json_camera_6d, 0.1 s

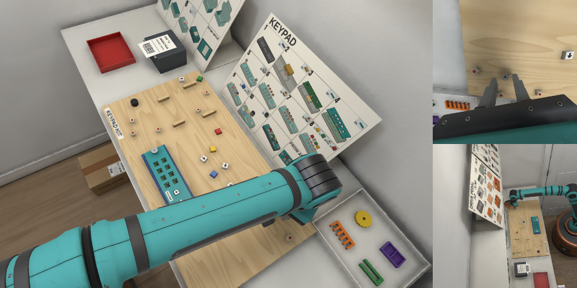R 161 175 673, -6 48 88, -77 -58 26, 32. Camera 721, 7 -48 -87
{"arm": {"position": [0.161, 0.175, 0.673], "rotation": [-0.632, 0.661, -0.405, -0.772, -0.580, 0.258], "gripper": 0.032}}

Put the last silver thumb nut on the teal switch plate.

{"arm": {"position": [0.160, 0.185, 0.694], "rotation": [-0.632, 0.661, -0.405, -0.772, -0.580, 0.258], "gripper": 0.032}}
